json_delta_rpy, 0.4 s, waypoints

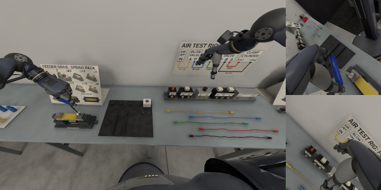R 467 -381 357, 0 0 -100, 100 0 0, 96, tips 15 -12 123, 21 106 124, 4 106 125, -13 107 122, -28 104 102. L 495 319 228, -1 -3 -100, 47 88 -3, 58, tips 14 2 125, 16 -96 126, 7 -45 63, -10 -43 56, -22 -42 51. Base. Camera 127 -14 619, 65 -12 -75, -18 -98 0

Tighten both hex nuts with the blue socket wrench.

{"right": {"position": {"x": 0.0, "y": 0.2, "z": 0.0}, "thumb": {"thumb_x": 0.0, "thumb_y": 0.1, "thumb_z": 0.0}}, "left": {"position": {"x": 0.0, "y": 0.0, "z": 0.1}, "rotation": {"roll": 0.0, "pitch": 0.0, "yaw": 1.0}, "grip": 0.45, "thumb": {"thumb_x": -4.1, "thumb_y": -41.8, "thumb_z": -3.2}, "index": {"index_x": 3.0, "index_y": 44.0, "index_z": -4.0}, "middle": {"middle_x": 0.0, "middle_y": 0.4, "middle_z": 0.0}, "ring": {"ring_x": 0.6, "ring_y": 1.2, "ring_z": 0.0}, "little": {"little_x": 0.6, "little_y": 0.5, "little_z": 0.3}}, "base": {"forward": 0.0, "left": 0.0, "turn_left": -0.1}}
